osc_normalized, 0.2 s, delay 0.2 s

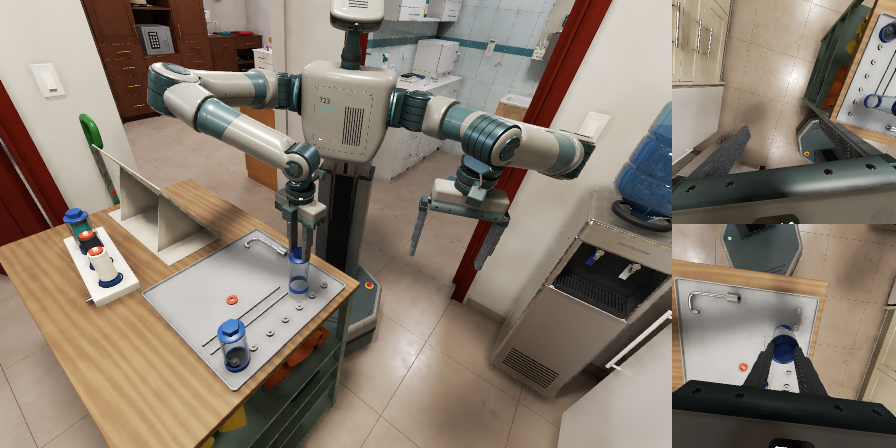R 544 3 176, 0 0 -100, 43 90 0, 37. L 586 347 297, 0 0 -100, 0 -100 0, 128. Base. Camera 1125 201 727, -79 -15 -60, -24 97 8

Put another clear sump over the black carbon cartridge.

[0.002, -0.010, 0.015, 0.001, -0.002, 0.014, 0.52, 0.000, 0.000, 0.000, 0.000, 0.000, 0.000, -1.00, 0.000, 0.000, 0.000]
